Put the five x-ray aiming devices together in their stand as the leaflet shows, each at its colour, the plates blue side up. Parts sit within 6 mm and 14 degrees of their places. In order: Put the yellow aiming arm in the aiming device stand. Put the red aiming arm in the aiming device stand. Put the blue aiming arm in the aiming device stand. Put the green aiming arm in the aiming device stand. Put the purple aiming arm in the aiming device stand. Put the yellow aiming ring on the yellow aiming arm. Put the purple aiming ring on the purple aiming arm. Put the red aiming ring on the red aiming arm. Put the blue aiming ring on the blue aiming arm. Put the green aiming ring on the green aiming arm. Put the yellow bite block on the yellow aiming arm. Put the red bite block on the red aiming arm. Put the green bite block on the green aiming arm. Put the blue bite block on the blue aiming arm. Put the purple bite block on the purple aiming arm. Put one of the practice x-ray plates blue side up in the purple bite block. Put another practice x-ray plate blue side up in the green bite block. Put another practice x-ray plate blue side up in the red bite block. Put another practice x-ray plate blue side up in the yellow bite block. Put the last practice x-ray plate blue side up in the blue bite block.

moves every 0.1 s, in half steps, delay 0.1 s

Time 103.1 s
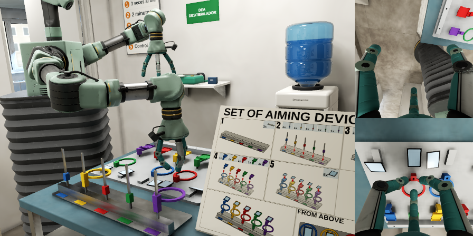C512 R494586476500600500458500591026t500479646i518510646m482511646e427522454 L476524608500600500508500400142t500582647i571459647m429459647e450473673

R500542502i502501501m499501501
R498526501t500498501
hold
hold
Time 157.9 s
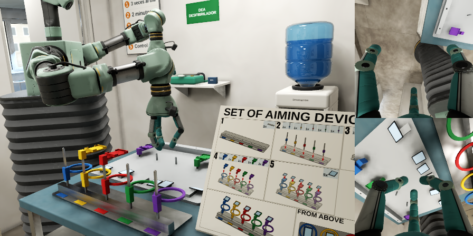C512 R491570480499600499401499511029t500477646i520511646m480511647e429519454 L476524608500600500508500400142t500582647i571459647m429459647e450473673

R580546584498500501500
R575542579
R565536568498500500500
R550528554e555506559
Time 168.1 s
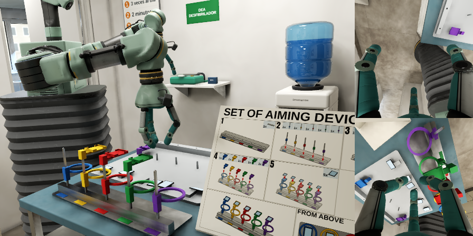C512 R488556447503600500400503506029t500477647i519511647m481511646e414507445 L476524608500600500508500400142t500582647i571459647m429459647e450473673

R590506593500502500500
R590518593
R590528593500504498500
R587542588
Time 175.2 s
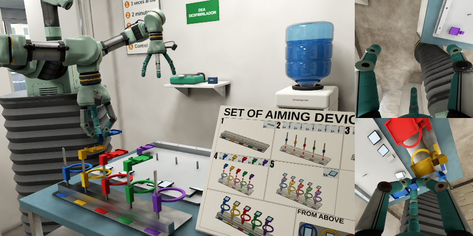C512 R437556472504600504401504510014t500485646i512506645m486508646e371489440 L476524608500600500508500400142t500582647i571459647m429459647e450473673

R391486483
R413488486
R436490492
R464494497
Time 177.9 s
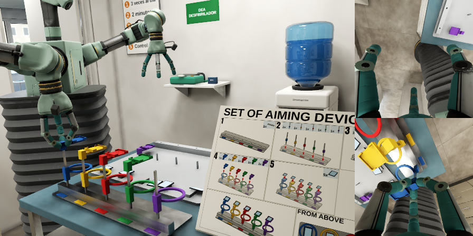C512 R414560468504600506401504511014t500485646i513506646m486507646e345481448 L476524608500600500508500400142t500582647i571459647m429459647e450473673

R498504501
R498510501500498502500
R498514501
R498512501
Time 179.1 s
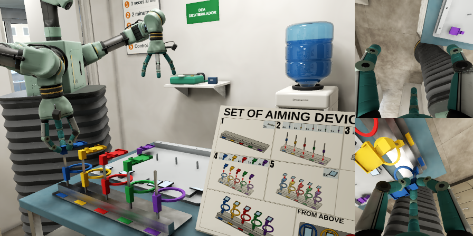C512 R413563468503600506401503511019t500483646i514507646m483509646e347482447 L476524608500600500508500400142t500582647i571459647m429459647e450473673

hold
Ri503502501m499501500
Rt500499500
Rm500501500
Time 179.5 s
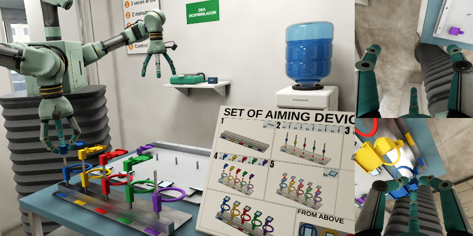C512 R413563467503600506401503511029t500477646i520511647m480511646e347482447 L476524608500600500508500400142t500582647i571459647m429459647e450473673

Ri500501500
Ri500501500
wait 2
R500476506
R510456511
R540448522e541508483
R572458534498500500500e585528466
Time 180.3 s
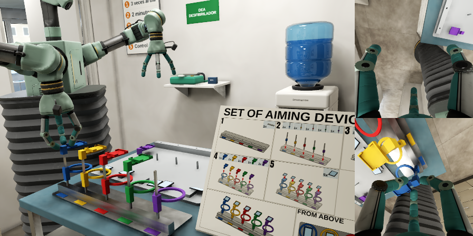C512 R415559468504600505401503511029t500477646i520511647m480511646e347481447 L476524608500600500508500400142t500582647i571459647m429459647e450473673

R594482554
R599506572499500498500
R594526587499500498500
R585534596
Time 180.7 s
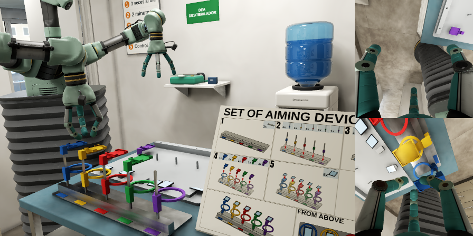C512 R433558479504600504401504510029t500477646i520511647m480511646e371490439 L476524608500600500508500400142t500582647i571459647m429459647e450473673

R578538602499500498500
R570538606497500497500
R563540613
R556540615
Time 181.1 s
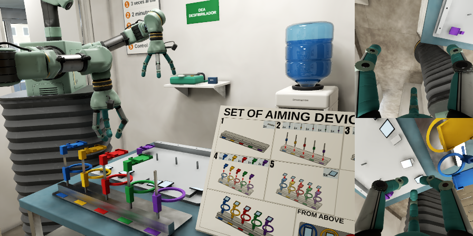C512 R445564495505600503401504510029t500477646i520511647m480511646e392502439 L476524608500600500508500400142t500582647i571459647m429459647e450473673

R547542619499500498500
R538544621
R527544624499500498500
R517546622499500498500
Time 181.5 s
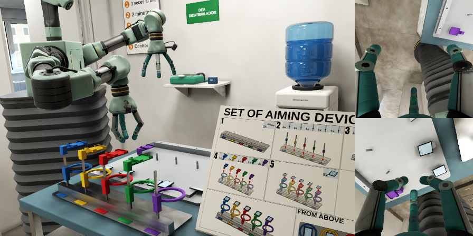C512 R454573518505600502401505510029t500477646i520511647m480511646e424522452 L476524608500600500508500400142t500582647i571459647m429459647e450473673

R509544614
R504542600499500498500
R505534578
R511524556499500498500
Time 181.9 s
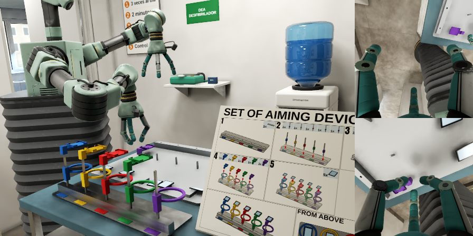C512 R455580534506600501401506510029t500477646i520511647m480511646e437531464 L476524608500600500508500400142t500582647i571459647m429459647e450473673

R509512531
hold
hold
hold
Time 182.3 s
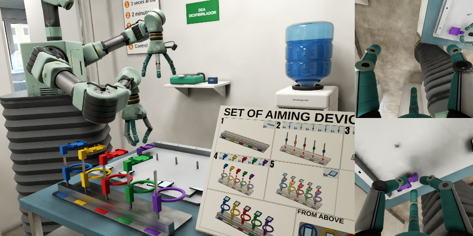C512 R457583540507600501401507510029t500477646i520511647m480511646e442534471 L476524608500600500508500400142t500582647i571459647m429459647e450473673

hold
hold
hold
R500514502t500501500i497498499m502499499
R500530502498500500500t500504498i493496497m506496497
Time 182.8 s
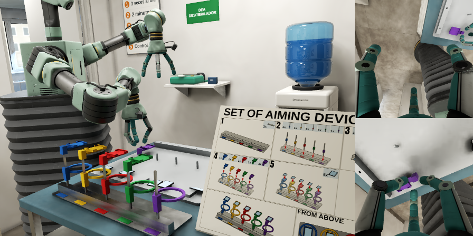C512 R457583540507600501401507510028t500478646i519511647m481511646e442534471 L476524608500600500508500400142t500582647i571459647m429459647e450473673

R500542502t500501500i498499499m502499499e495516503
R500538502t500503499i496498498m504497498e498508501
R498524501t500505498i494496497m507496497
Rt500499501i503501502m498501502
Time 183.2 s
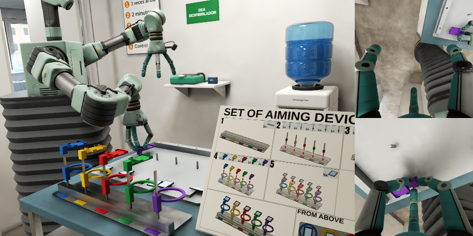C512 R457589540507600500401507510020t500481645i515509644m485509644e441536471 L476524608500600500508500400142t500582647i571459647m429459647e450473673

Rt500499501i501501501m499501501
Rt500502500i497499499m503498499
Rt500505498i493496497m506496497
Rt500506498i493496497m507496497
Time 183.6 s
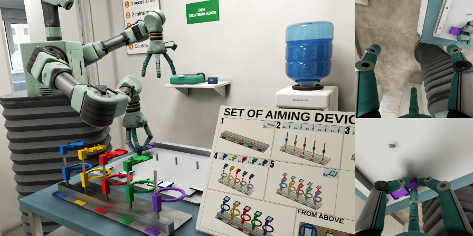C512 R457590540507600500401507510017t500482645i513508644m486508645e441536471 L476524608500600500508500400142t500582647i571459647m429459647e450473673

Rt500503499i496497498m505497498
Rt500502499i498499499m504498498
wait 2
R498478500m503498499
R499454498
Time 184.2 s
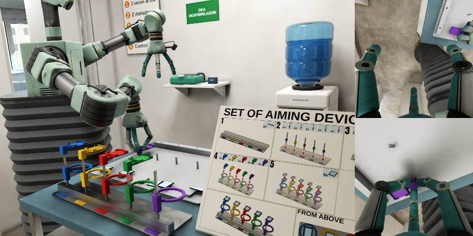C512 R457590540507600500401507510015t500483645i513507644m486508644e441536471 L476524608500600500508500400142t500582647i571459647m429459647e450473673

R501422486i497499499
R506408467i496498499m504497498
R515418434
R520440404m505497498
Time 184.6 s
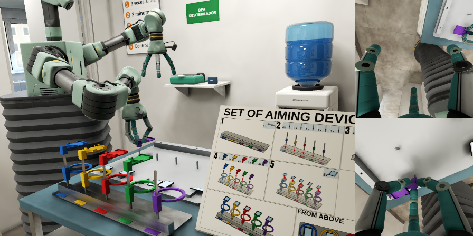C512 R458580537507600500401507510015t500483645i512507644m486508645e442530469 L476524608500600500508500400142t500582647i571459647m429459647e450473673

R523460382
R525468376500500498500
R525470376
R527470377
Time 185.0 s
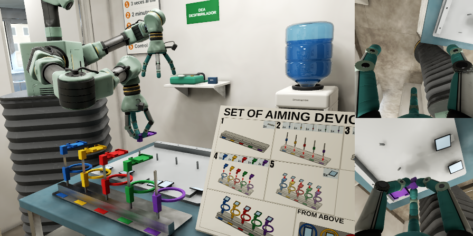C512 R463571516508600501401508510015t500483645i512507645m486507645e425518452 L476524608500600500508500400142t500582647i571459647m429459647e450473673

R527470377499502498500
R527470377
R524470378
R525470376499500498500
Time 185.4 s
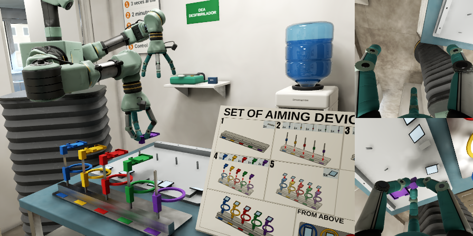C512 R468566494509600500401509511015t500483645i512507645m486507645e411511444 L476524608500600500508500400142t500582647i571459647m429459647e450473673

R525468376
R527468377499500498500
R526470379499500498500
R526472379
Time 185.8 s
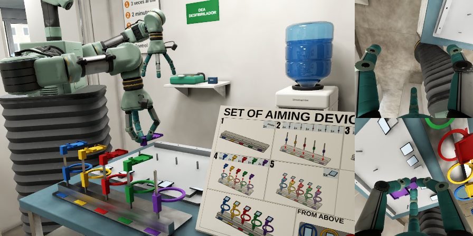C512 R472562475509600500401509511015t500483645i512507645m486507645e404507442 L476524608500600500508500400142t500582647i571459647m429459647e450473673

R525472376499500498500
R525474376
R525474376499500496500t500503499i495497497m506497497
R525476376i497498498m505498498
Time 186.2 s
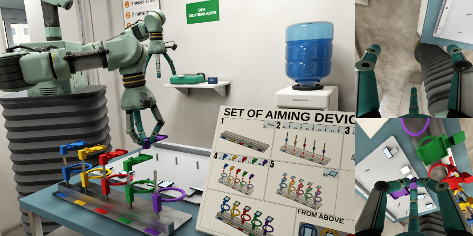C512 R477557453510599500401510511015t500483645i512507645m486507645e401505441 L476524608500600500508500400142t500582647i571459647m429459647e450473673

R527478377i496498498m506497497
R526482379t500504499i495498498m507496497
R524484388499502498500t500505498i493497497m507495496
R521486400
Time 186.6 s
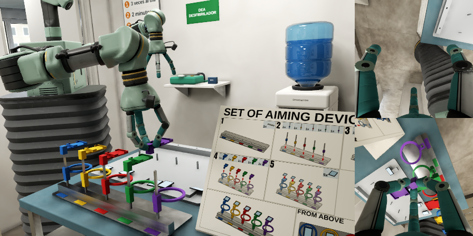C512 R482554431512599501401512511015t500483645i512507644m487507645e405506442 L476524608500600500508500400142t500582647i571459647m429459647e450473673

R515490423
R509492447i494497497
R503494472
Rt500504499i496498498m506497497
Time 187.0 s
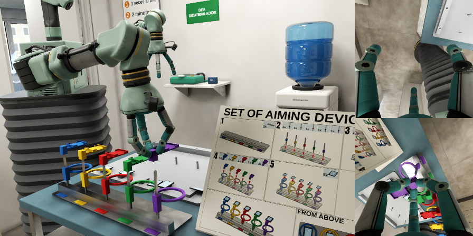C512 R485553416512599501401512512014t500483645i511507644m487507645e414506445 L476524608500600500508500400142t500582647i571459647m429459647e450473673

Rt500502499i498499499m504498498
hold
Rt500503499
hold
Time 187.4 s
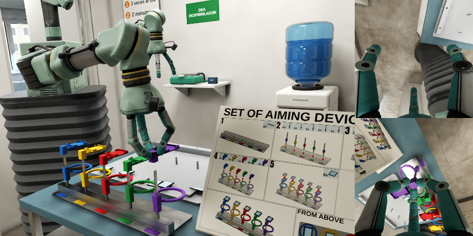C512 R485553414512599500401512512015t500483645i512507644m487507645e415505445 L476524608500600500508500400142t500582647i571459647m429459647e450473673

hold
hold
hold
R499510504502500500500
R500522506506502500500m504497498
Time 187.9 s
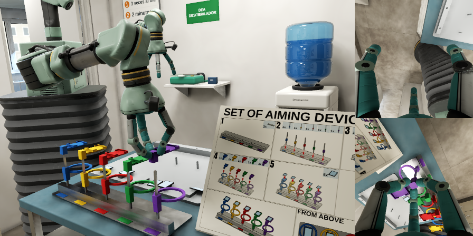C512 R485553414512599500401512512015t500483646i512507645m487507645e415505445 L476524608500600500508500400142t500582647i571459647m429459647e450473673

R500528506
R499522504
R497518503
R495514503
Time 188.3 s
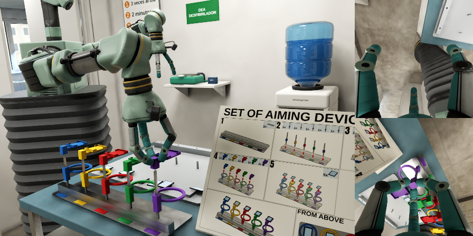C512 R486557414512599503402512513015t500483646i512507645m487507645e416507446 L476524608500600500508500400142t500582647i571459647m429459647e450473673

R495510503
R497502503500500500500
R497498503
hold
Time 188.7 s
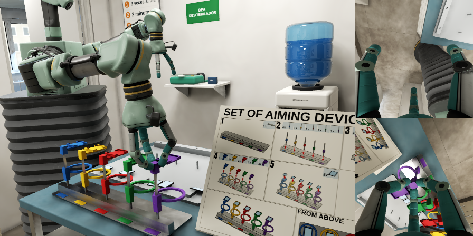C512 R486560414513599503402512513015t500483646i512507645m487507645e416508446 L476524608500600500508500400142t500582647i571459647m429459647e450473673

hold
R498502501500498500500
R498508501500496502500
R497514503
R495514503
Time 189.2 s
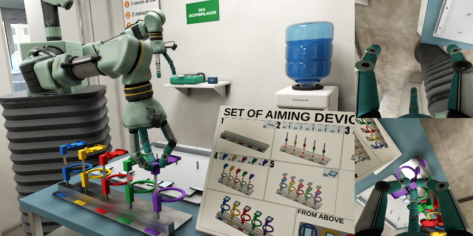C512 R486560414512599503401512512015t500483646i512507645m487507645e416508446 L476524608500600500508500400142t500582647i571459647m429459647e450473673

R495508503
R496502501t500502499m503498498
Rt500501500i499500500m501499500
Rt500499500i501500500m499500500
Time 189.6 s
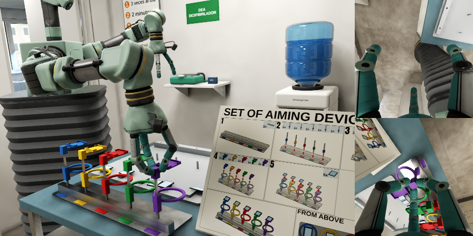C512 R486563414511599503401511511015t500483646i512507644m486507645e416509446 L476524608500600500508500400142t500582647i571459647m429459647e450473673

Rt500498500i502501500m498501500
Rt500497500i503502500m497502500
hold
Rt500498500i503502500m498502500
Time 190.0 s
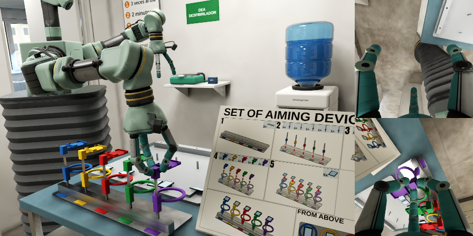C512 R486563414511599503401511511019t500480646i514508645m484508645e417509446 L476524608500600500508500400142t500582647i571459647m429459647e450473673

Rt500498500i504502501m498502500
Ri504502502m498502501
Rt500499501m498501501
R497496503i502501501
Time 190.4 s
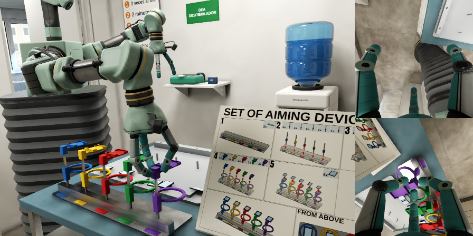C512 R486563414511599503401511511028t500478646i519511646m481511646e417509446 L476524608500600500508500400142t500582647i571459647m429459647e450473673

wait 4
R497482503
R497468503
R497458503
R495462503
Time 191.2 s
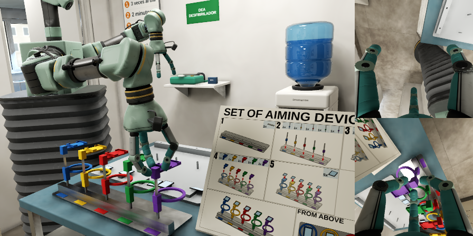C512 R486561414511599503401511511029t500478647i520511647m481511646e417508446 L476524608500600500508500400142t500582647i571459647m429459647e450473673

R495472503
hold
hold
hold
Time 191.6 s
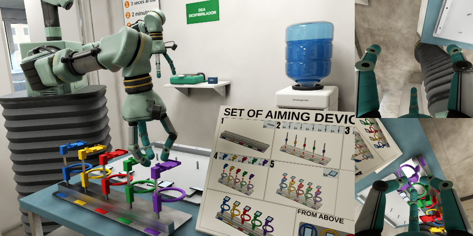C512 R486556414511599503401511511029t500478647i520511647m481511646e417506446 L476524608500600500508500400142t500582647i571459647m429459647e450473673

hold
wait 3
R499496506
hold
hold
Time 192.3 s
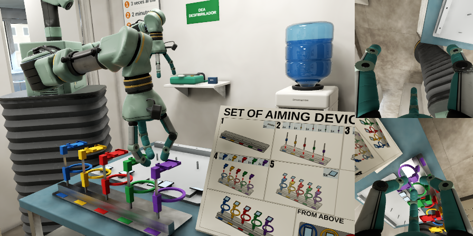C512 R486556415511599503401511511029t500478647i520511647m481511646e417506446 L476524608500600500508500400142t500582647i571459647m429459647e450473673

hold
Rt500499500i501501500m499501501
Rt500491503i507505503m492505503
Rt500472505i524514505m476514505
Rt500456503i540523503m460523503
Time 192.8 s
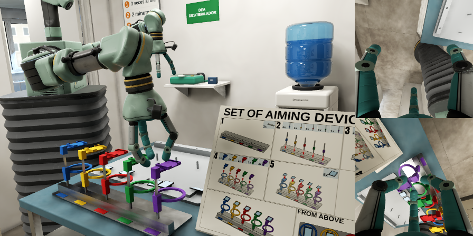C512 R486556415511599503401511511040t500472649i524514648m476514648e417506446 L476524608500600500508500400142t500582647i571459647m429459647e450473673

Rt500456497i542524497m458524497
Rt500468494i529517494m471517494
hold
Rm494503498
